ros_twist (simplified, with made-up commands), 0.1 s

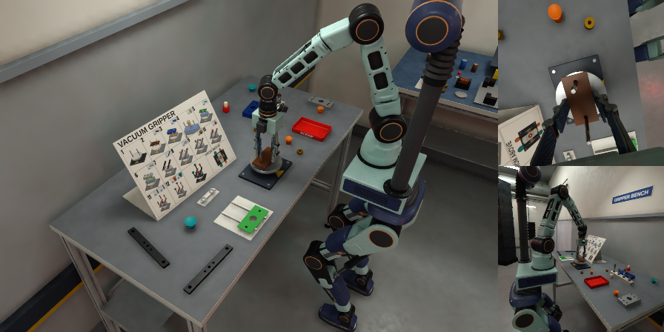R 394 183 935, 0 0 -100, -100 -1 0, 55. Base. Camera -167 1172 1857, 41 -63 -65, -84 -54 0

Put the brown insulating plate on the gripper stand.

twist: {linear: {x: -0.006, y: -0.001, z: -0.035}, angular: {x: 0.00, y: 0.00, z: 0.00}}
gripper: {position: 0.045}
cmd_vel: {linear: {x: 0.000, y: 0.000}, angular: {z: 0.00}}
